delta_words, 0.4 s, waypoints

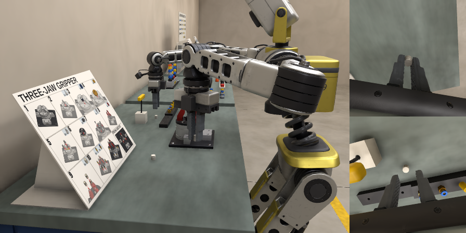R -86 336 1445, 0 100 0, 14 0 99, 30. L 54 274 824, 0 100 0, 78 0 -62, 13. Base. Camera 1257, 0 26 97, 100 0 0

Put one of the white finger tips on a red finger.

R right 0 L right 11 up 34 away 146 tipaway 0 close 13
